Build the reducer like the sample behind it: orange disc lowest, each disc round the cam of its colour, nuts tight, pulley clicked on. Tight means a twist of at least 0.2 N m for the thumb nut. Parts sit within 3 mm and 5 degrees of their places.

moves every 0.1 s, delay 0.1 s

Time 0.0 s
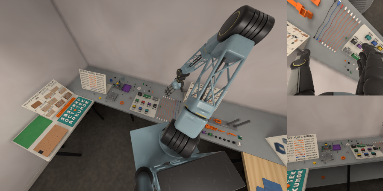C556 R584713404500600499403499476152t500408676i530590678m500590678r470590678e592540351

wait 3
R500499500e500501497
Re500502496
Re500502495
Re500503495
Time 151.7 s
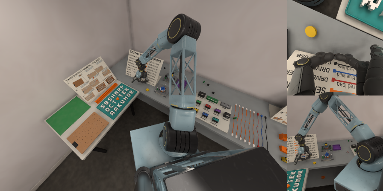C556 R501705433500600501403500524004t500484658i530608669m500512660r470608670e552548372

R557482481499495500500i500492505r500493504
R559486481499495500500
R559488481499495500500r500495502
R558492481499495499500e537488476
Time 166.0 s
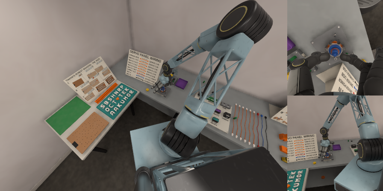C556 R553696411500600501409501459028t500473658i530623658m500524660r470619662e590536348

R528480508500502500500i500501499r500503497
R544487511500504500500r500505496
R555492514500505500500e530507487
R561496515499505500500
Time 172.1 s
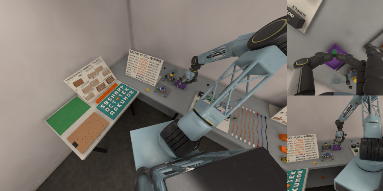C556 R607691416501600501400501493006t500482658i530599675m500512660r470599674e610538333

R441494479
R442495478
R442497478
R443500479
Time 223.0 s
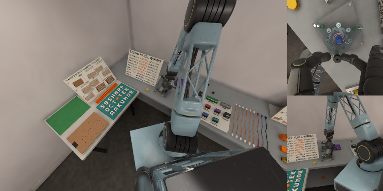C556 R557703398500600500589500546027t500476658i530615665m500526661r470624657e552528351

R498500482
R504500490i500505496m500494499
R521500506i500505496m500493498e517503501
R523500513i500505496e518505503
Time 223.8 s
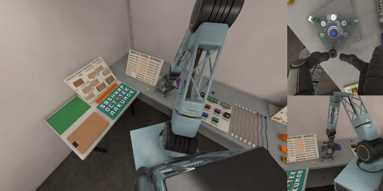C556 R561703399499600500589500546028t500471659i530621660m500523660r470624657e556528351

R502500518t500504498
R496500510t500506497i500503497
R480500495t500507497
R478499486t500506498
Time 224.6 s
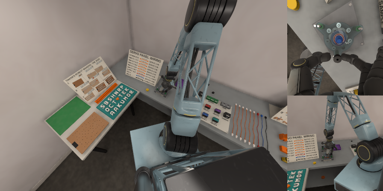C556 R558703398500600500589500546028t500475657i530625656m500527661r470624657e553527351

R498500482m500495498
R505500490
R521500506m500493497
R523500514m500495498
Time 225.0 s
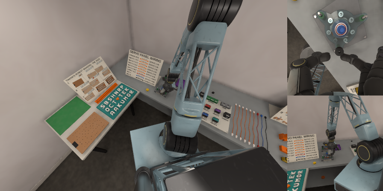C556 R562703395500600501589500545025t500474658i530625656m500523659r470624657e557527350

R505500510m500500501
R490500509m500502501
R488500515t500503499
R495500518
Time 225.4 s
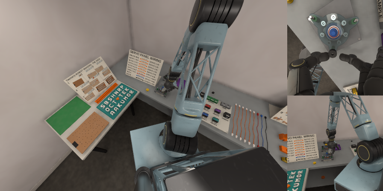C556 R561703399499600500589501546028t500471659i530625656m500523660r470624657e556528351

R502499519t500504499
R496500510t500506498
R480500495t500507498e490498499
R478500486t500506498
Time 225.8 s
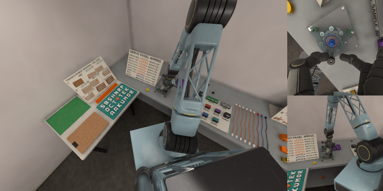C556 R557703402500600500589500545025t500474658i530625656m500523660r470624657e553529352

R495499489t500501500
R510500491t500499500
R512501487
R506500484t500498500m500496499
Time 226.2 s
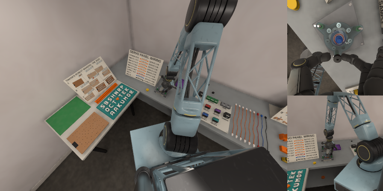C556 R558703398500600500589500546028t500475658i530625656m500527661r470624657e554527351

R498500482
R504500490m500494498
R521500506
R523500513m500494498
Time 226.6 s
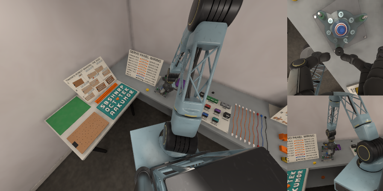C556 R562703395500600501589500545025t500474657i530625656m500523660r470624657e557527350

R505500510m500499500
R490499510t500502500m500502501
R488500515
R495500518t500504499
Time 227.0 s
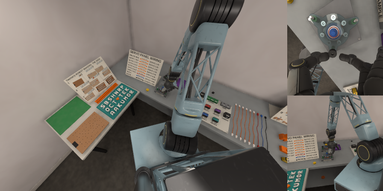C556 R561703399499600500589500546028t500471659i530625656m500523660r470624657e556528351

R502500518
R501500512t500506498
R493500502t500507498
R489500495t500507497
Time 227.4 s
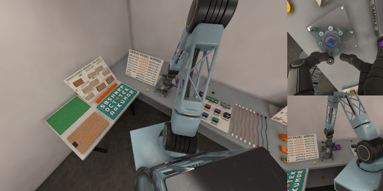C556 R559703403500600500589500545026t500474658i530625656m500523660r470624657e554529353

R492500496t500504498
Rt500499500
hold
hold
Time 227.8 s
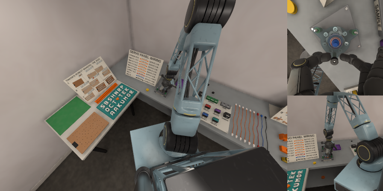C556 R558703403500600500589500545024t500476657i530625656m500523660r470624657e553529353

R491499495
R485499491
R495499492
R509500493
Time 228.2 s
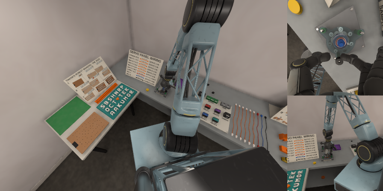C556 R555703400500600501589500546028t500475658i530625656m500527661r470624657e551528352

R513500489499500500500m500496498
R509500484
R502500482m500495498
R499500484m500493497
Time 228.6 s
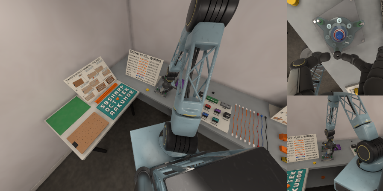C556 R558703395500600500589500546030t500475658i530625656m500528661r470624657e553527350

R512500498
R525500511m500492497
R516500512m500498499
R495500508m500502501e499502503
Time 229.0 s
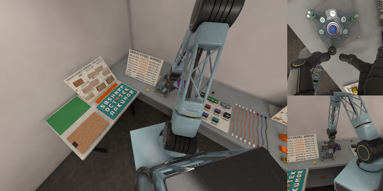C556 R564703396499600499589501546024t500473658i530625656m500521658r470624657e557527350

R487500512e494503504
R491501517
R499500518
R501499515t500504499
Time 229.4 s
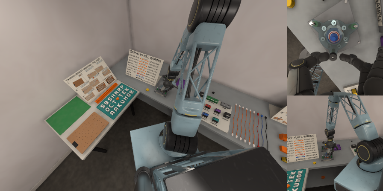C556 R561703402500600499589500546029t500471659i530625656m500523660r470624657e556529352

R489500503t500506498
R476501489
R485500487t500503499
R504499492t500499500
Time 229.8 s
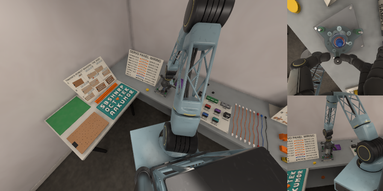C556 R555703400500600500589500546027t500476657i530625656m500526661r470624657e552528352

R512500489
R509500484m500496499
R502500482
R499500484m500494498
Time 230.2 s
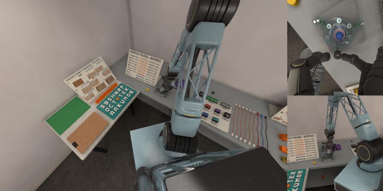C556 R558703395500600500589500546030t500474657i530625656m500528661r470624657e554527349

R512500497m500492498
R525500511m500492497
R516500513m500497499
R496500508m500501500
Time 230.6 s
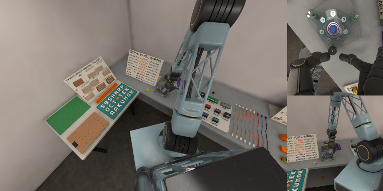C556 R564703396499600499589501546025t500472658i530625656m500521659r470624657e557527350

R487500512t500502500m500503501
R490500517t500503500
R499500518
R502500515t500504499
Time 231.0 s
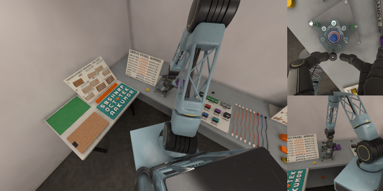C556 R561703402500600499589500546029t500471659i530625656m500523660r470624657e555529352

R489500503t500506498
R475500489
R484500487
R505500492t500499500
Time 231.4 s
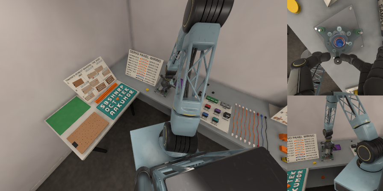C556 R555703401500600500589500546027t500476658i530625656m500526661r470624657e551528352

R513501488m500497499
R509500483
R501499483m500496499
R499500485m500494498
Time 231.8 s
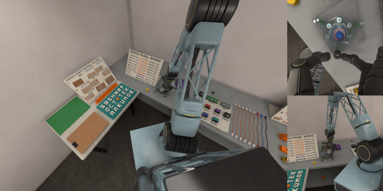C556 R558703395500600500589500546030t500475658i530625656m500528662r470624657e553527350

R512500498m500493498e511500499
R525500511m500493497e520504502
R516500513m500497499
R495500508m500501500
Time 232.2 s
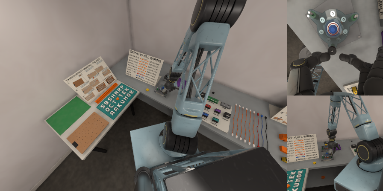C556 R564703396500600499589501546025t500473658i530625656m500521659r470624657e557527349

R487499512m500502501
R490500517t500503499
R499500518
R501500515m500501500
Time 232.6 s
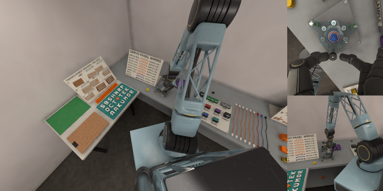C556 R561703402500600499589500546028t500471659i530625656m500523660r470624657e556529352

R489500503t500506498
R476501489
R485500487t500502499
R504499492t500499500
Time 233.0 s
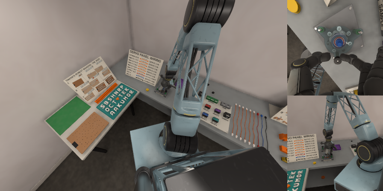C556 R555703401500600500589500546027t500476657i530625656m500526661r470624657e552528352

R513500488
R510500483m500497499
R501500482m500496499
R498500485m500494498
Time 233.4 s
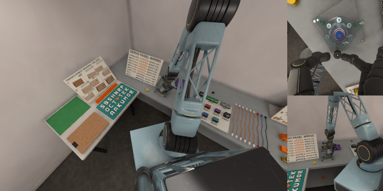C556 R558703395500600500589500546030t500475658i530625656m500528661r470624657e554526349

R512500498m500493498
R526500511m500492497
R516500513m500497499
R495500508m500501500
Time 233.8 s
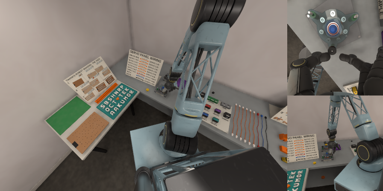C556 R564703396499600499589501546026t500472658i530625656m500521659r470624657e557527350

R486500512m500502501
R490500518t500503499m500502501
R499500518
R502500516t500504499
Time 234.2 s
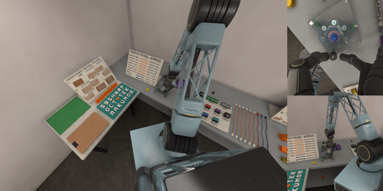C556 R560703402500600499589500546029t500471659i530625656m500523660r470624657e555529352

R489500503t500506498
R475500490
R484500487t500503499
R504500492t500499500e507497497
